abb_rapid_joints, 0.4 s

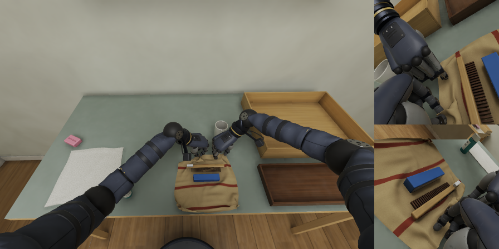R joints 61 34 -87 66 112 -67 -94, 513 -158 16, 0 -2 -100, -39 92 -2, 20, tips 15 23 124, 15 71 125, 7 44 74, -10 40 66, -22 39 60. L joints 32 7 -45 79 -134 65 148, 513 -57 25, 0 -2 -100, -33 95 -2, 0, tips 16 -39 123, 18 -54 124, 7 -45 63, -10 -43 56, -22 -42 51. Torso joints 805. Base. Head 0 49. Camera 128 0 673, 66 0 -75, 0 -100 0
T_ROB_R: MoveAbsJ [61.2,34.1,-86.5,66.4,111.6,-66.5,-93.6], vmax, fine, tool0;
T_ROB_R: g_MoveTo 19.7;
T_ROB_R: Set_thumb [14.6,22.6,124.5];
T_ROB_R: Set_index [15.3,71.0,125.4];
T_ROB_R: Set_middle [6.5,43.7,74.2];
T_ROB_R: Set_ring [-9.9,40.3,66.0];
T_ROB_R: Set_little [-21.6,38.8,60.0];
T_ROB_L: MoveAbsJ [31.9,6.9,-44.6,79.1,-134.2,65.1,148.1], vmax, fine, tool0;
T_ROB_L: g_MoveTo 0.0;
T_ROB_L: Set_thumb [16.4,-39.4,122.9];
T_ROB_L: Set_index [17.8,-53.8,124.0];
T_ROB_L: Set_middle [6.9,-45.2,62.9];
T_ROB_L: Set_ring [-9.9,-42.9,55.8];
T_ROB_L: Set_little [-21.7,-42.0,51.1];
Set_torso [804.5];
Set_base [0.0,0.0,0.0];
Set_head [0.0,48.7];

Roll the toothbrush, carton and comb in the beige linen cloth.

T_ROB_R: MoveAbsJ [60.7,33.5,-86.4,65.4,111.5,-66.5,-94.4], vmax, fine, tool0;
T_ROB_R: g_MoveTo 20.6;
T_ROB_R: Set_thumb [14.9,23.0,124.5];
T_ROB_R: Set_index [14.5,72.3,125.9];
T_ROB_R: Set_middle [5.7,43.5,73.8];
T_ROB_R: Set_ring [-10.0,40.3,65.4];
T_ROB_R: Set_little [-21.4,38.9,60.1];
T_ROB_L: MoveAbsJ [32.0,6.8,-44.6,78.8,-134.1,65.0,147.9], vmax, fine, tool0;
T_ROB_L: g_MoveTo 0.3;
T_ROB_L: Set_thumb [17.3,-54.4,116.9];
T_ROB_L: Set_index [19.4,-39.3,117.6];
T_ROB_L: Set_middle [6.9,-45.2,62.8];
T_ROB_L: Set_ring [-10.1,-42.2,56.2];
T_ROB_L: Set_little [-21.4,-41.9,51.2];
